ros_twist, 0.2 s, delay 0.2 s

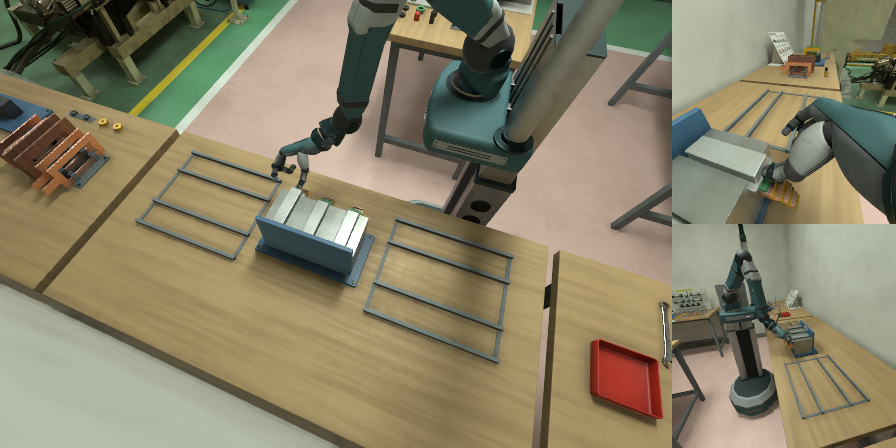R 460 370 120, 5 68 -73, 100 -4 3, 37, tips 14 11 124, 15 82 125, 6 43 74. Base. Camera 138 839 842, 18 -47 -87, -94 -35 -1

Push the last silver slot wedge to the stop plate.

twist: {linear: {x: 0.000, y: 0.018, z: -0.002}, angular: {x: -0.01, y: 0.00, z: 0.04}}
gripper: {position: 0.036}
thumb: {thumb_x: 0.004, thumb_y: 0.005, thumb_z: 0.000}
index: {index_x: 0.000, index_y: 0.000, index_z: 0.000}
middle: {middle_x: 0.000, middle_y: 0.000, middle_z: 0.000}
cmd_vel: {linear: {x: 0.000, y: 0.000}, angular: {z: 0.00}}
